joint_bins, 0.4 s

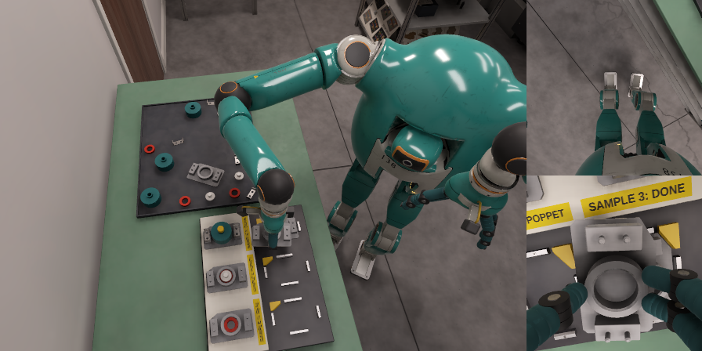R joints 72 61 -49 104 -96 101 25, 466 -236 95, -1 -2 -100, -87 -50 2, 40, tips 0 -29 145, 12 28 146, -12 28 147. L joints 109 52 -53 109 -66 109 -2, 363 85 307, 0 0 -100, 0 -100 0, 126, tips 0 75 145, 12 -74 147, -12 -74 147. Torso joints 470. Base. Camera 779 -90 916, -47 -26 -85, -49 87 1

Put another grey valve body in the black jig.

146 86 112 89 113 124 105 50 128 128 128 128 128 128 128 128 128 128 128 128 128 128 128 128 255 128 128 128 128 128 128 128 128 128 128 128 128 128
